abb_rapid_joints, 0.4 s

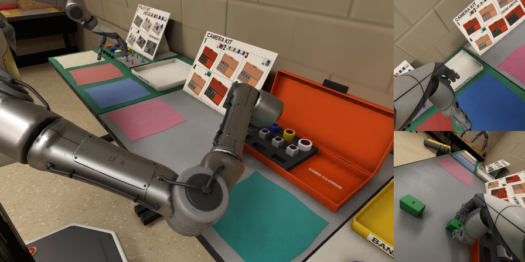R joints 46 49 -36 94 95 -79 -50, 637 -221 32, 0 0 -100, -2 100 0, 19, tips 15 32 134, 26 67 136, 7 66 135, -11 43 71. L joints 77 114 -89 112 -88 38 -161, 494 485 179, 0 0 -100, -100 0 0, 104, tips 9 10 133, 25 -112 135, 6 -113 135, -11 -113 131. Torso joints 621. Base. Camera 174 -764 585, 44 71 -56, 85 -53 0
T_ROB_R: MoveAbsJ [46.1,49.2,-36.3,93.9,94.6,-78.9,-50.0], vmax, fine, tool0;
T_ROB_R: g_MoveTo 18.9;
T_ROB_R: Set_thumb [15.4,31.5,134.0];
T_ROB_R: Set_index [25.8,67.0,135.6];
T_ROB_R: Set_middle [6.7,66.2,135.4];
T_ROB_R: Set_ring [-10.6,43.4,70.8];
T_ROB_L: MoveAbsJ [76.8,113.6,-88.9,112.5,-88.1,38.2,-160.7], vmax, fine, tool0;
T_ROB_L: g_MoveTo 103.7;
T_ROB_L: Set_thumb [8.8,9.9,133.1];
T_ROB_L: Set_index [24.9,-112.5,134.8];
T_ROB_L: Set_middle [6.5,-112.6,135.3];
T_ROB_L: Set_ring [-11.4,-113.3,131.3];
Set_torso [621.0];
Set_base [0.0,0.0,0.0];

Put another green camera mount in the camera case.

T_ROB_R: MoveAbsJ [46.4,49.5,-36.1,94.3,94.9,-79.2,-49.5], vmax, fine, tool0;
T_ROB_R: g_MoveTo 2.9;
T_ROB_R: Set_thumb [16.9,46.9,130.1];
T_ROB_R: Set_index [24.7,61.5,133.6];
T_ROB_R: Set_middle [6.2,58.3,132.6];
T_ROB_R: Set_ring [-10.6,43.5,65.2];
Set_base [0.1,-0.3,0.0];
